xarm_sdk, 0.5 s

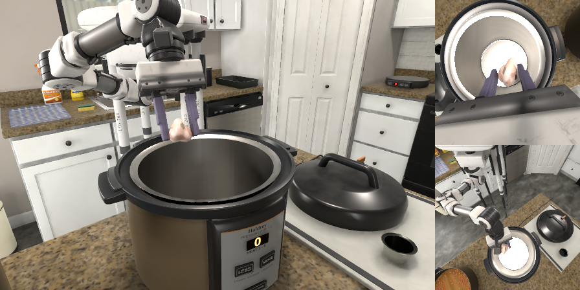R 793 320 278, 38 23 -90, 51 -86 0, 42. Camera 1226 447 436, -91 -13 -38, -14 99 -1
arm.set_servo_cartesian([793.4, 319.6, 278.1, -180.0, -26.4, 30.8])
arm.set_gripper_position(325)

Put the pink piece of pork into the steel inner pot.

arm.set_servo_cartesian([793.3, 358.7, 267.4, -179.9, -26.3, 32.7])
arm.set_gripper_position(306)
